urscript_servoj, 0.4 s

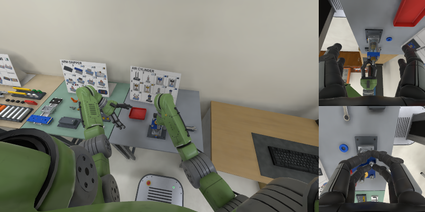R joints -33 -8 58 61 126 142 -22, 435 43 165, -1 2 -100, -100 -1 1, 0, tips 18 -6 146, 18 4 146, -18 7 147, -18 -9 146. L joints 33 -11 73 37 142 165 -96, 449 281 202, 0 -65 -76, 100 0 0, 126, tips 18 74 147, 18 -74 147, -18 -74 147, -18 74 147. Torso joints 827. Base. Camera 104 14 844, 58 8 -81, 14 -99 0
servoj([-0.5824, -0.1445, 1.0091, 1.0598, 2.1920, 2.4809, -0.3921]) # right
rq_move(255) # right
set_thumb([0.018, -0.006, 0.146]) # right
set_index([0.018, 0.004, 0.146]) # right
set_middle([-0.018, 0.007, 0.147]) # right
set_ring([-0.018, -0.009, 0.146]) # right
servoj([0.5839, -0.1854, 1.2743, 0.6416, 2.4822, 2.8804, -1.6807]) # left
rq_move(0) # left
set_thumb([0.018, 0.074, 0.147]) # left
set_index([0.018, -0.074, 0.147]) # left
set_middle([-0.018, -0.074, 0.147]) # left
set_ring([-0.018, 0.074, 0.147]) # left
set_torso([0.827])
set_base([0.000, 0.000, 0.0000])

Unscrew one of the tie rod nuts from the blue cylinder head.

servoj([-0.5809, -0.1505, 1.0201, 1.0540, 2.1837, 2.4750, -0.4325]) # right
set_thumb([0.018, 0.007, 0.138]) # right
set_index([0.018, -0.016, 0.133]) # right
set_middle([-0.018, -0.016, 0.133]) # right
set_ring([-0.018, 0.013, 0.134]) # right
servoj([0.5819, -0.1844, 1.2733, 0.6428, 2.4822, 2.8805, -1.6782]) # left
set_base([0.000, 0.000, -0.0002])
